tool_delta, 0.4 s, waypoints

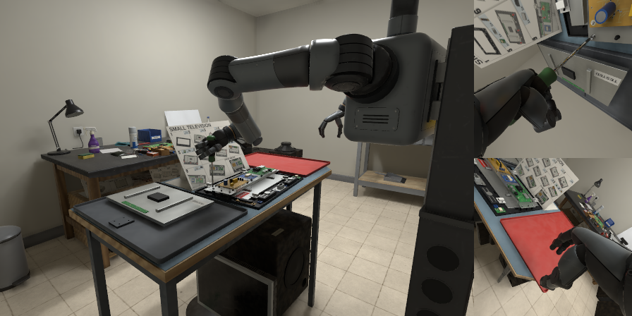R 504 186 1374, 0 100 0, -98 0 22, 63, tips 16 7 123, 27 86 125, 6 86 125, -16 86 121. L -140 194 905, -48 21 -85, 76 -39 -53, 0, tips 23 -35 94, 25 -41 68, 6 -39 65, -13 -36 59. Base. Camera 370, 0 22 98, 100 1 0

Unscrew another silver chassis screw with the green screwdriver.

R501500500500500501499t500501500i500499500m500501500r500500500 L489485498529487506500t500499499i500500498m500498493r500499499 B500500500
